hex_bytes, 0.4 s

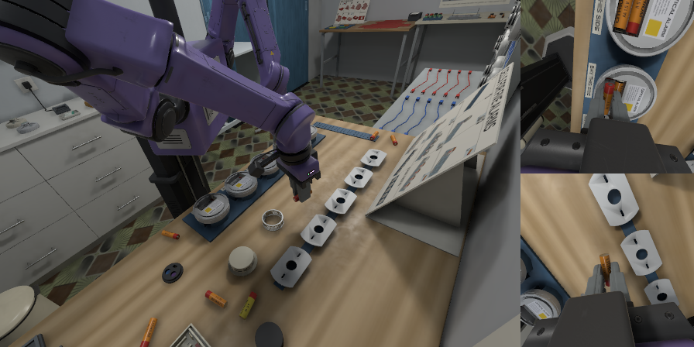R 50 399 409, 10 99 10, 51 3 -86, 13. L 14 423 712, 0 100 0, 76 0 -65, 13. Base. Camera 485, -8 62 78, 99 13 0

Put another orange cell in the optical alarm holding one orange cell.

800800800800800800ECB8007FF80A80180081CB3A800800800
